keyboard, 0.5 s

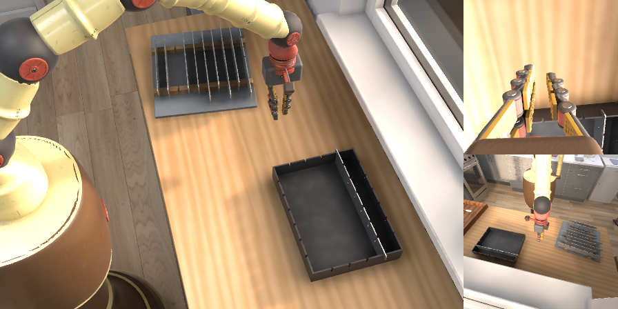R 95 1159 980, 0 100 -1, 98 0 19, 16. Base. Camera 1284, -2 81 58, 100 3 0

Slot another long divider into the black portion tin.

> a85 w108 e2
